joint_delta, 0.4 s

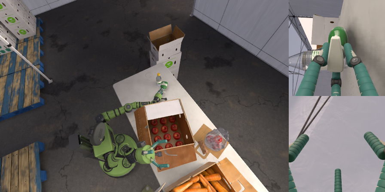R joints 148 -4 67 34 136 24 107, 460 -397 814, 64 -30 71, 66 69 -30, 102. L joints 86 10 -102 26 12 -55 -141, 819 328 50, 77 62 -12, 25 -48 -84, 30. Torso joints 431. Camera 410 -477 1455, 11 50 -86, 92 -37 -10

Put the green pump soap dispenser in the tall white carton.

R500500500499499500501501 L496502500496495454510470
